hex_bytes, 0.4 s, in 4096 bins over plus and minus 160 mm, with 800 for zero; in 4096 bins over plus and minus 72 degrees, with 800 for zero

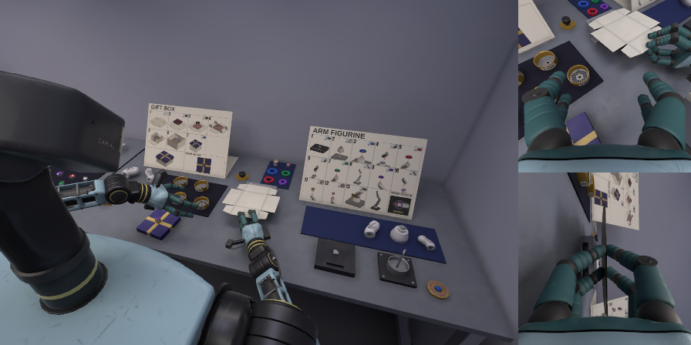R -50 658 677, -29 1 96, 1 -100 1, 0, tips 19 -4 129, 19 7 130, -19 7 130, -19 -5 129. L -256 603 690, 68 59 44, 57 -4 -82, 104, tips 19 60 131, 19 -60 131, -19 -60 131, -19 60 131. Base. Camera 720, 0 57 82, 100 0 0

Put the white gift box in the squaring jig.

6D87579D98FA80188FFFF8017F381C80080080080080080080080080073438F6B89397EF718135800800800800800800800800800800800800800800800
